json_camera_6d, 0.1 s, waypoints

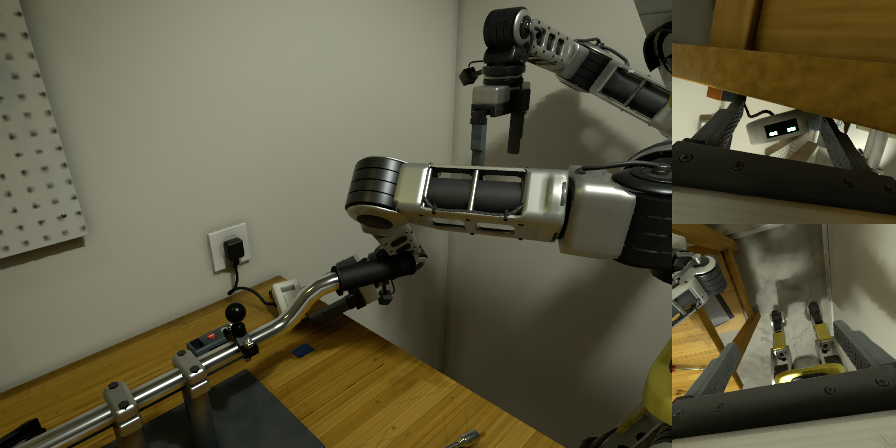R 294 -130 791, 6 93 37, 76 -28 59, 110. L -46 154 838, -89 46 -1, 21 37 -90, 90. Camera 1370, -6 -93 -37
{"right": {"position": [0.294, -0.130, 0.791], "rotation": [-0.648, -0.249, 0.719, 0.759, -0.284, 0.586], "gripper": 0.110}, "left": {"position": [-0.046, 0.154, 0.838], "rotation": [0.409, 0.807, 0.426, 0.207, 0.373, -0.904], "gripper": 0.090}}

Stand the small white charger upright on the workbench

{"right": {"position": [0.295, -0.130, 0.791], "rotation": [-0.649, -0.249, 0.719, 0.759, -0.284, 0.586], "gripper": 0.110}, "left": {"position": [-0.044, 0.117, 0.826], "rotation": [0.457, 0.677, 0.577, 0.285, 0.504, -0.816], "gripper": 0.090}}
